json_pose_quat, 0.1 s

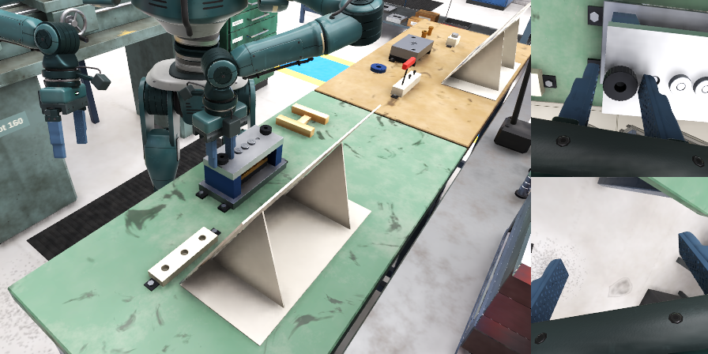R 423 -223 146, 35 0 -94, 94 -1 35, 104. L 417 87 110, 0 0 -100, -67 74 0, 38. Base. Camera 1139 121 644, -77 7 -63, 5 100 5
{"right": {"position": [0.423, -0.223, 0.146], "rotation": [0.125, 0.701, 0.691, 0.125], "gripper": 0.104}, "left": {"position": [0.417, 0.087, 0.110], "rotation": [0.001, -0.361, 0.932, -0.002], "gripper": 0.038}, "base": [0.000, 0.000, 0.000]}

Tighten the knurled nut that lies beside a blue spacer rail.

{"right": {"position": [0.424, -0.223, 0.146]}, "left": {"position": [0.416, 0.088, 0.110], "rotation": [0.001, -0.587, 0.809, -0.002]}}
